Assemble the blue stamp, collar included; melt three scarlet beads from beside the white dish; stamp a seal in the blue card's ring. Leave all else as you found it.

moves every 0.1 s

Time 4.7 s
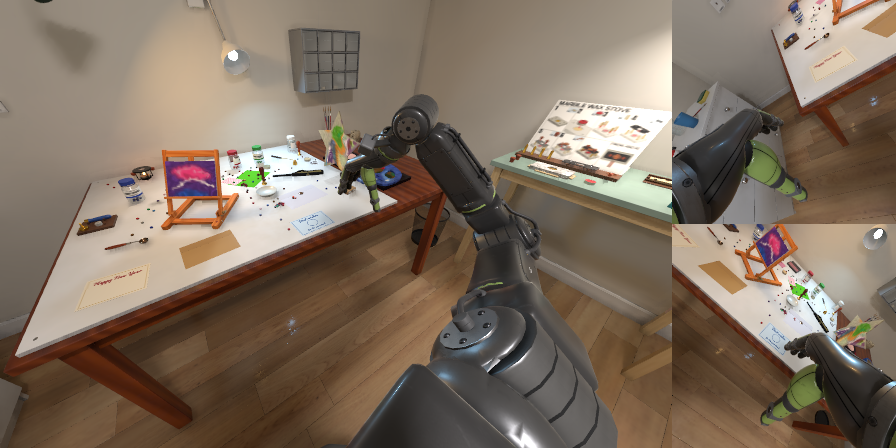C537 R515570373500600499434500575096t515488623i521606624m504606625r487607622l472604602e583571332 L357585265501600500566500425096t515512623i521394624m504394625r487393622l472396602e379572180 E458537

R500499499 L500499499
R500497499 L500497499
R500491499e500492500 L500491499e500492500
R501483500e500484500 L500484500e500484500
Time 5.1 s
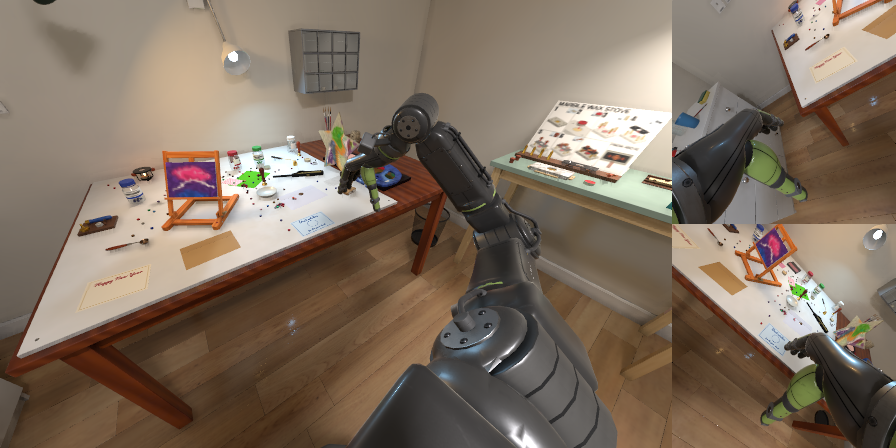C537 R515569373500600499434501575096t515488623i521606624m504606625r487607622l472604602e583571333 L357584265501600500566500425096t515512623i521394624m504394625r487393622l472396602e379573180 E458537

R500477500e500478500 L500477500e500479501
R500473499e500475501 L500473499e499477502
R500475499e500477501 L500475499e499479501
R500480499e500482500 L500481499e500482500
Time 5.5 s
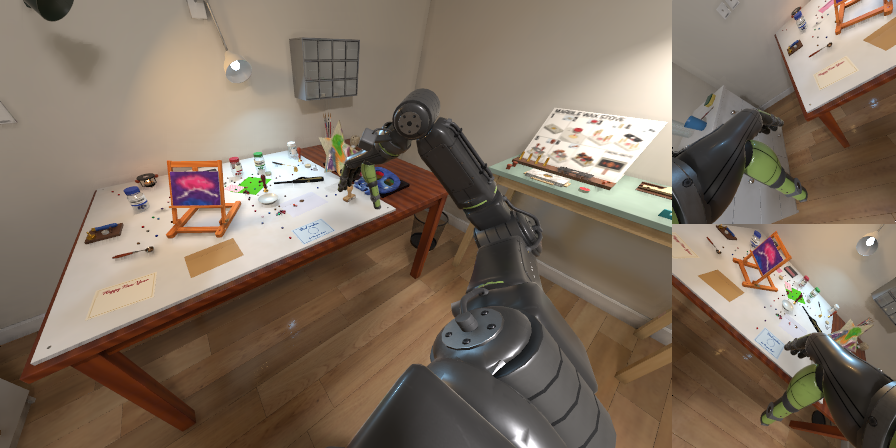C537 R515568373500600499434500575096t515488623i521606624m504606625r487607622l472604602e583570333 L356583265501600500566500425096t515512623i521394624m504394625r487393622l472396602e378572180 E458537

R500481499e500482500 L501481499e500481500
R500480499e500481500 L501480500e500481500
R501481499e500482500 L500481499e500481500
R501481499e500482500 L500481499e500482500
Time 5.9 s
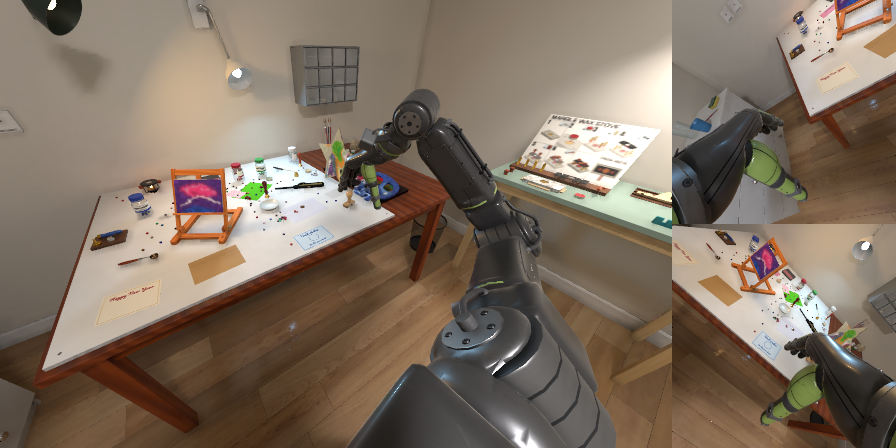C537 R515568373500600499434500575096t515488623i521606624m504606625r487607622l472604602e583569333 L357583265501600500566500425096t515512623i521394624m504394625r487393622l472396602e378571180 E458537

R500481499e500482500 L500481499e500482500
R500482499e500483500 L501482499e501482499
R500487499e501486498 L501487499e502483497
R500493499
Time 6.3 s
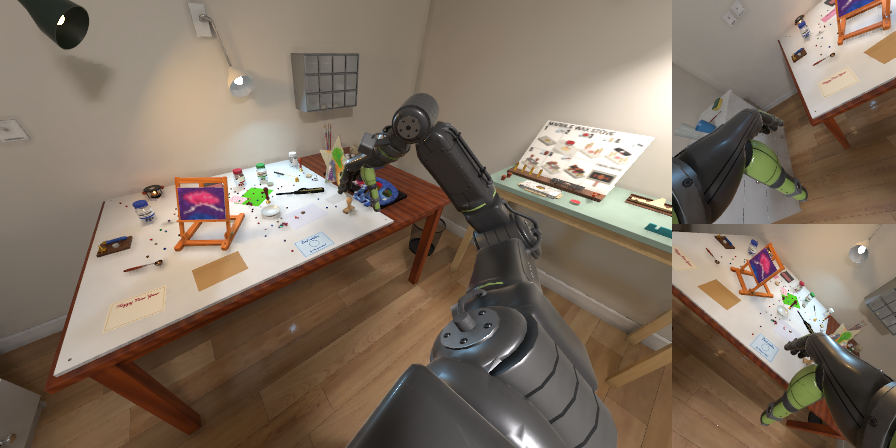C537 R515570373500600499434501575096t515488623i521606624m504606625r487607622l472604602e583571332 L357585265501600500566500425096t515512623i521394624m504394625r487393622l472396602e379573180 E458537

L500498499
hold
hold
hold
hold
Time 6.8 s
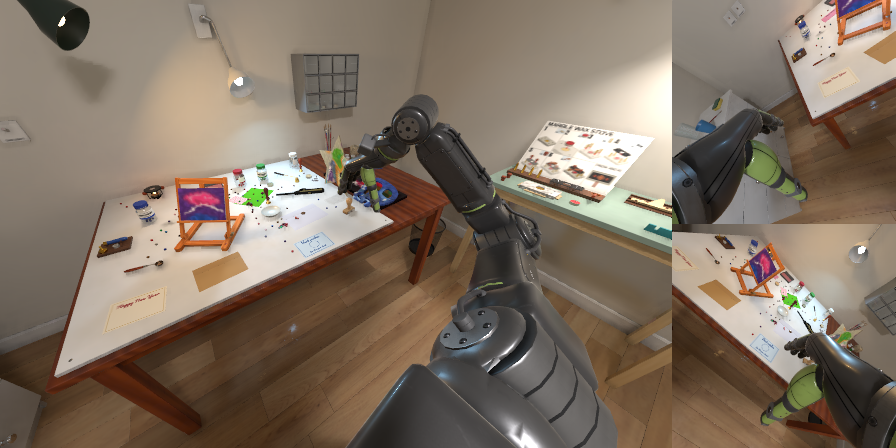C537 R515570373500600499434501575096t515488623i521606624m504606625r487607622l472604602e583571332 L357585265501600500566500425096t515512623i521394624m504394625r487393622l472396602e379572180 E458537

B503499500
B508498501
B514496502
B519495503
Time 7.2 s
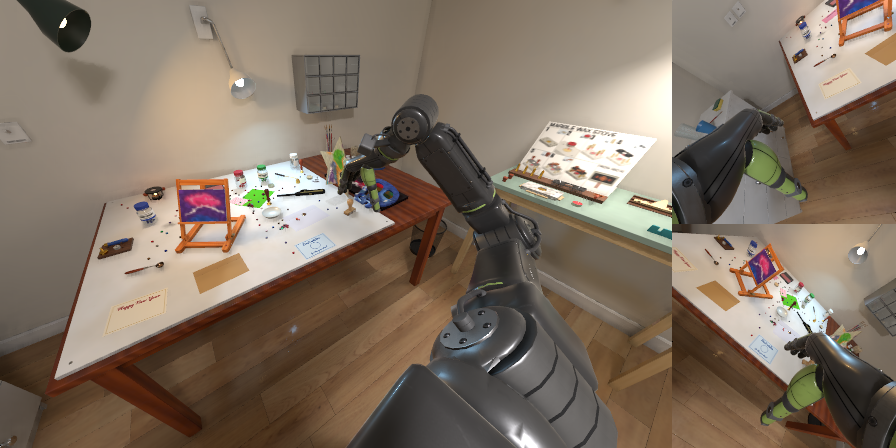C537 R514570374500600499434500575096t515488623i521606624m504606625r487607622l472604602e582571333 L356585265501600501566500425096t515512623i521394624m504394625r487393622l472396602e378572181 E458537

B525494504
B530492504
B535491505
R500500501 B539490506
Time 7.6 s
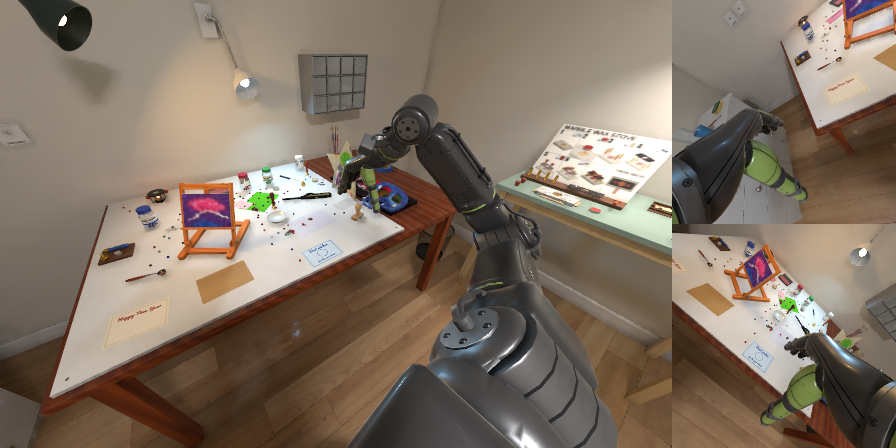C537 R514570373500600499434500575096t515488623i521606624m504606625r487607622l472604602e583571333 L356585265501600501566500425096t515512623i521394624m504394625r487393622l472396602e379572180 E458537

B544488506
B548487507
B552487508
B555486508
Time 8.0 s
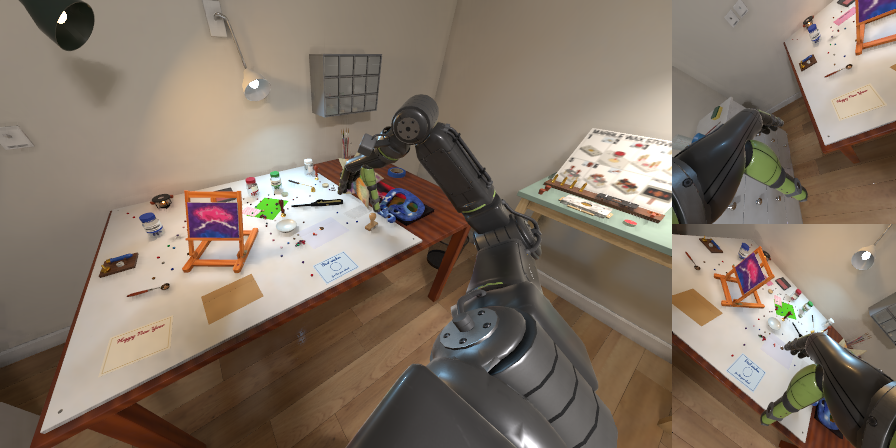C537 R514570373500600499434500575096t515488623i521606624m504606625r487607622l472604602e581571336 L356585265501600500566500425096t515512623i521394624m504394625r487393622l472396602e377572182 E458537

B557485508
B560484508
B562484509
B564484509
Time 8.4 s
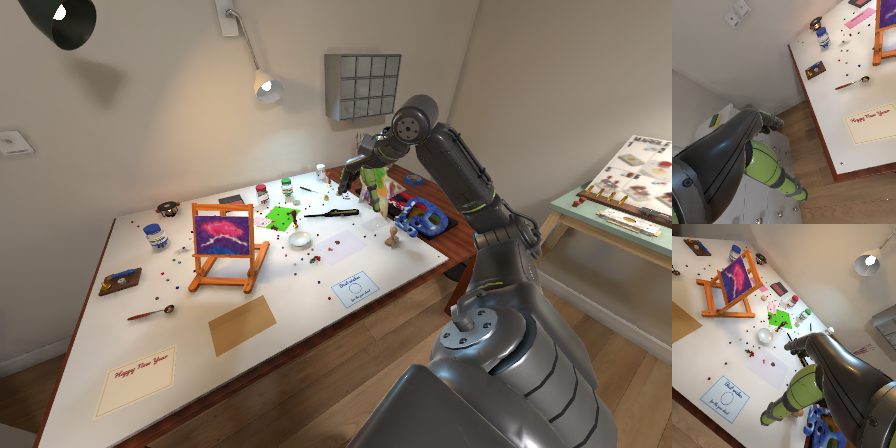C537 R515570373500600499434500575096t515488623i521606624m504606625r487607622l472604602e583571333 L356585265501600500566500425096t515512623i521394624m504394625r487393622l472396602e379572180 E458537

B565483509
B565483509
B565483510
B564483510
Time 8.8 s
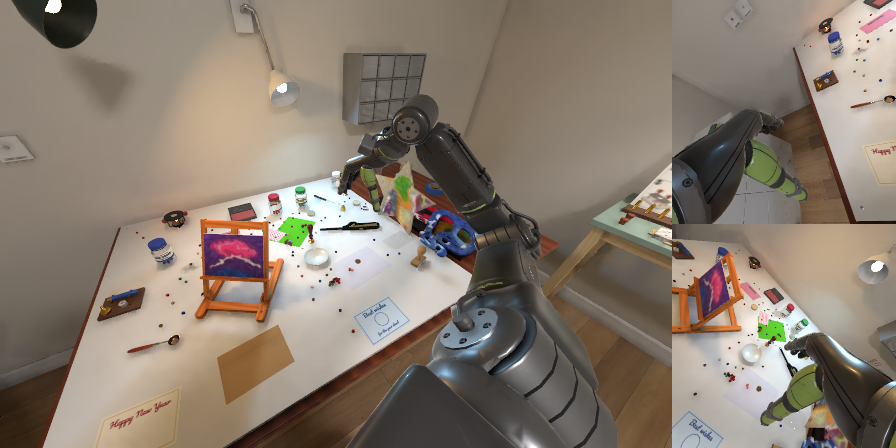C537 R515570373500600499434501575096t515488623i521606624m504606625r487607622l472604602e581571336 L357585265501600500566500425096t515512623i521394624m504394625r487393622l472396602e377572182 E458537

B563484509
B562484508
B560484508
B557485509
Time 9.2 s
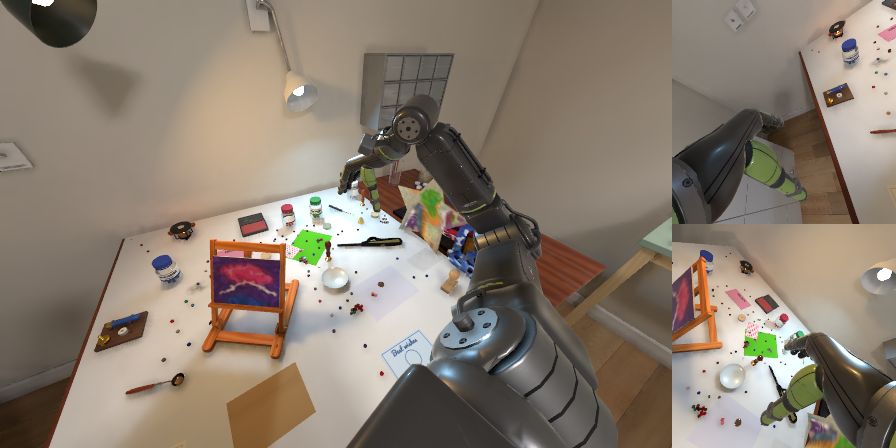C537 R515570373500600499434501575096t515488623i521606624m504606625r487607622l472604602e581571335 L357585265501600500566500425096t515512623i521394624m504394625r487393622l472396602e378572182 E458537

B555486508
B552487507
B547488507
B543489507
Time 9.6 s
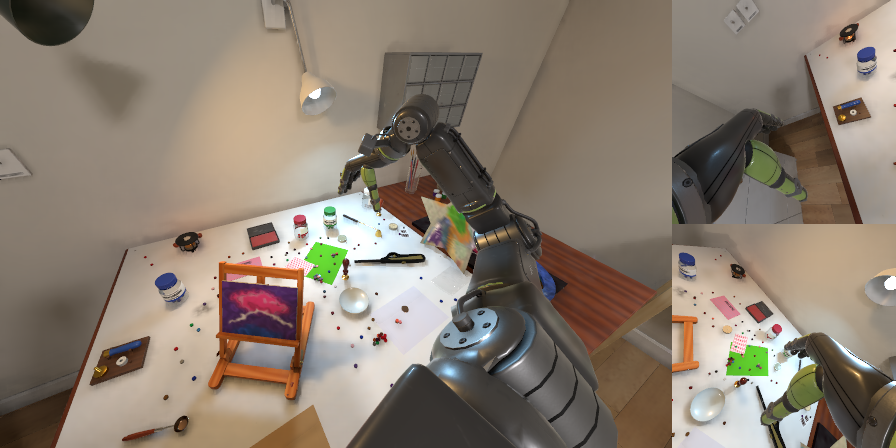C537 R515570373500600499434501575096t515488623i521606624m504606625r487607622l472604602e582571334 L357585265501600500566500425096t515512623i521394624m504394625r487393622l472396602e378572181 E458537

B539490506
B534491504
B529492504
B524494503
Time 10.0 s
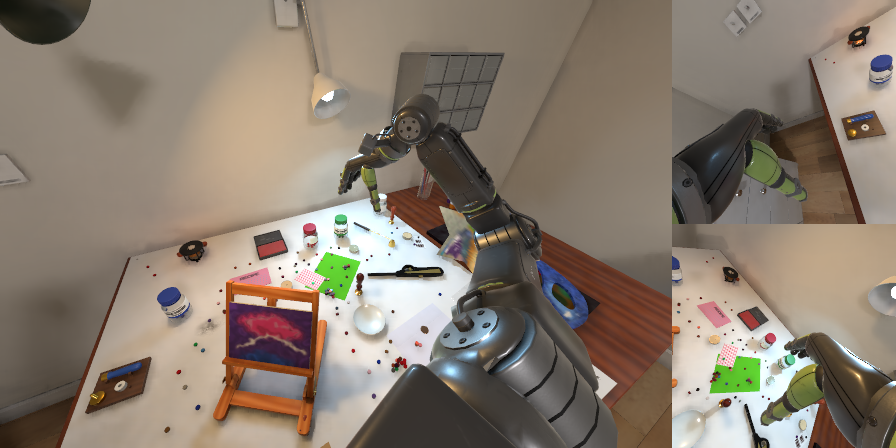C537 R515570373500600499434501575096t515488623i521606624m504606625r487607622l472604602e583571332 L357585265501600500566500425096t515512623i521394624m504394625r487393622l472396602e379572179 E458537

B519495503
B513496502
B507498501
hold
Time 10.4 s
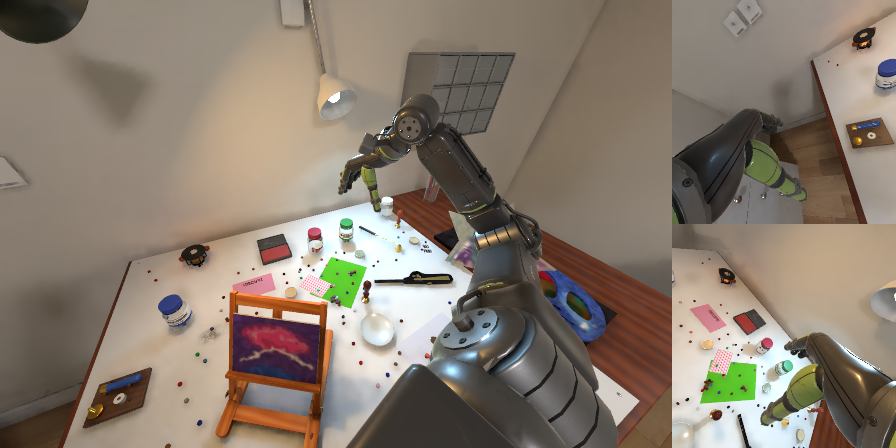C537 R515570373500600499434501575096t515488623i521606624m504606625r487607622l472604602e583571331 L357585264501600500566499425096t515512623i521394624m504394625r487393622l472396602e379572178 E458537

hold
hold
hold
hold
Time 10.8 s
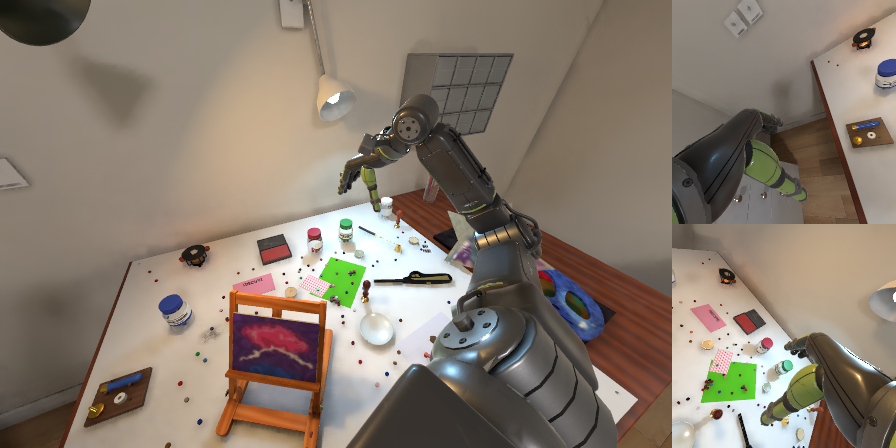C537 R515570373500600499434500575096t515488623i521606624m504606625r487607622l472604602e583571333 L356585265501600500566500425096t515512623i521394624m504394625r487393622l472396602e379572180 E458537

hold
hold
hold
hold
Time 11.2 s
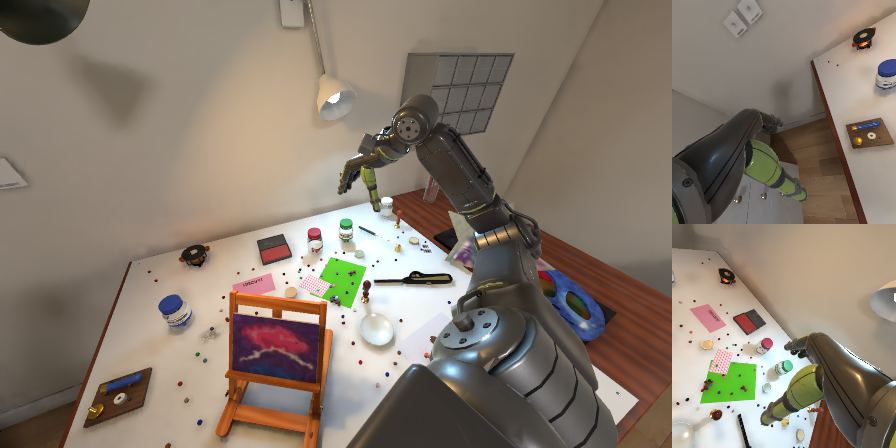C537 R515570373500600499434501575096t515488623i521606624m504606625r487607622l472604602e583571332 L357585265501600500566500425096t515512623i521394624m504394625r487393622l472396602e379572180 E458537

E513503
E539508
E573515
E604522
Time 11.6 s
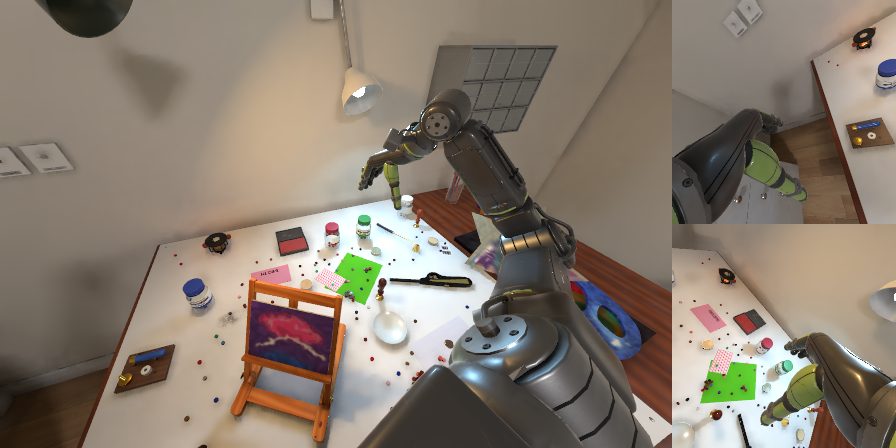C539 R534569370500600499445501583096t515488623i521606624m504606625r487607622l472604602e596570320 L362584284501600500555500417096t515512623i521394624m504394625r487393622l472396602e373572196 E465539

E625527
L500499499 E632528
E624526
E601521
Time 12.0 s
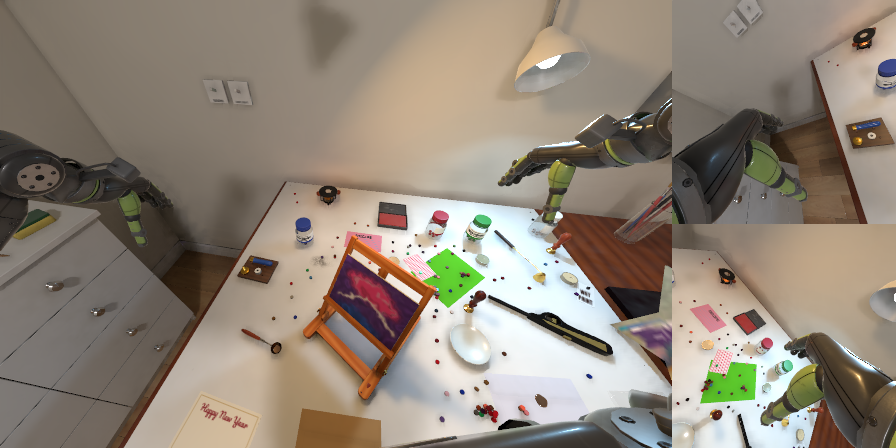C545 R594567340499600499489501599096t515488623i521606624m504606625r487607622l472604602e626568267 L402582342501600500511500401096t515512623i521394624m504394625r487393622l472396602e371570259 E493544

E566514
hold
hold
hold
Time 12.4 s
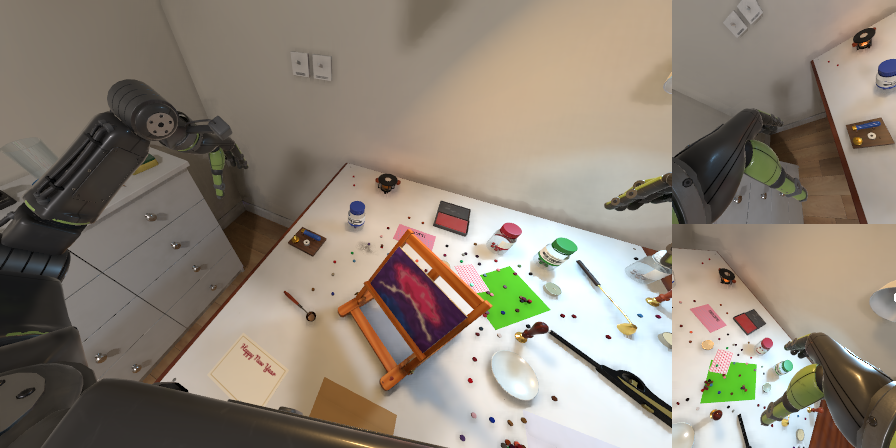C548 R621566308499600500518501598096t515488623i521606624m504606625r487607622l472604602e631567229 L438581366501600499482500402096t515512623i521394624m504394625r487393622l472396602e385569296 E510548

hold
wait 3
Lm500503500
Li498500500m500520498r500513502l500503502
Li496500500m500547483r501546492l502524507
